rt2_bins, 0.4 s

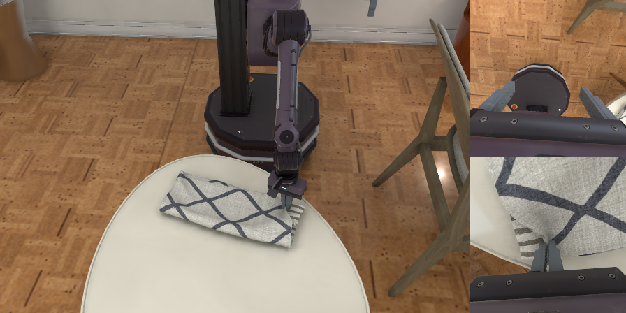R 121 -651 382, 5 -2 -100, -93 37 -6, 4. L 372 -49 765, 0 0 -100, 0 -100 0, 110. Camera 86 -1522 1489, -10 69 -71, 99 11 -3

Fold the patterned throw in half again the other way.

0 124 130 130 128 128 128 252 128 128 128 128 128 128 0
